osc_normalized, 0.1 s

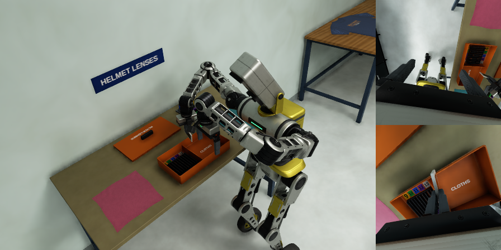R 278 -388 151, 2 -7 -100, -99 15 -3, 5. L 403 22 400, 0 0 -100, 0 -100 0, 110. Base. Camera 894 805 1215, -37 -71 -61, -84 53 -11

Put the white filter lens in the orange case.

[0.062, 0.083, -0.007, -0.015, 0.009, 0.090, 1.00, 0.000, 0.000, 0.000, 0.000, 0.000, 0.000, -1.00, 0.000, 0.000, 0.000]
